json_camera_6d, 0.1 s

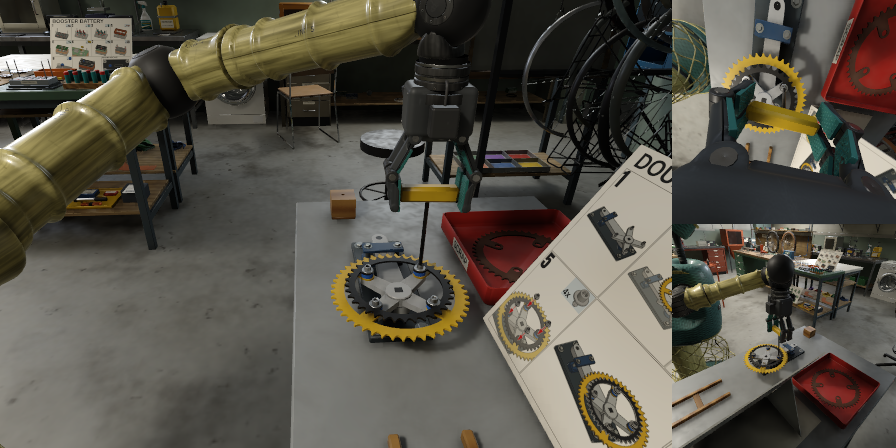R 124 -38 586, 0 88 48, 100 1 -2, 79. Base. Camera 1312, 0 -87 -48
{"arm": {"position": [0.124, -0.038, 0.586], "rotation": [0.020, -0.477, 0.879, 1.000, 0.011, -0.017], "gripper": 0.079}, "base": [0.000, 0.000, 0.000]}

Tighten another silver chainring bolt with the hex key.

{"arm": {"position": [0.125, -0.036, 0.587], "rotation": [0.072, -0.476, 0.877, 0.997, 0.037, -0.062], "gripper": 0.069}, "base": [0.000, 0.000, 0.000]}
